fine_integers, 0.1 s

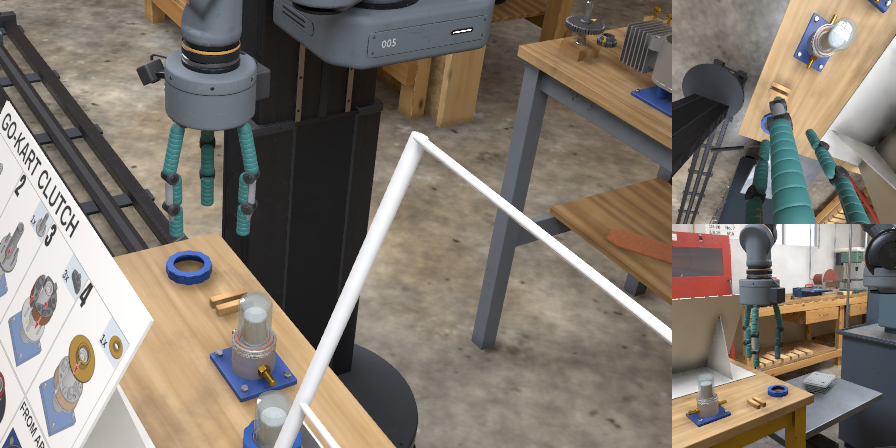R 318 -376 121, 0 0 -100, 93 -38 0, 74. Camera 1233 -810 772, -70 47 -54, 51 85 8
31768,-37625,12123,26033,17548,38,7418

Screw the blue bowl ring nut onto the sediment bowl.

29146,-37570,10423,25080,18888,40,7418
